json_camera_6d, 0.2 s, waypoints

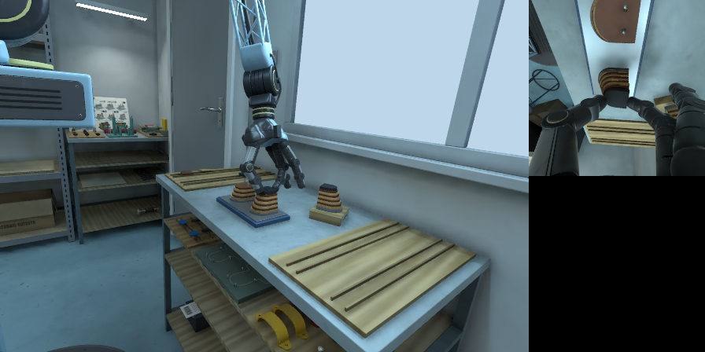R 9 23 754, 6 100 0, 82 -5 57, 33, tips 0 -29 174, 30 95 176, 0 27 178, -30 95 176. Base. Camera 307, 7 -96 -25
{"arm": {"position": [0.009, 0.023, 0.754], "rotation": [-0.574, 0.030, 0.818, 0.817, -0.049, 0.575], "gripper": 0.033, "thumb": [0.000, -0.029, 0.174], "index": [0.030, 0.095, 0.176], "middle": [0.000, 0.027, 0.178], "ring": [-0.030, 0.095, 0.176]}, "base": [0.000, 0.000, 0.000]}

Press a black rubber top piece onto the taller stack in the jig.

{"arm": {"position": [0.008, 0.024, 0.755], "rotation": [-0.573, 0.030, 0.819, 0.817, -0.052, 0.574], "gripper": 0.018, "thumb": [0.000, -0.014, 0.170], "index": [0.030, 0.095, 0.176], "middle": [0.000, 0.002, 0.168], "ring": [-0.030, 0.095, 0.176]}, "base": [0.000, 0.000, 0.000]}
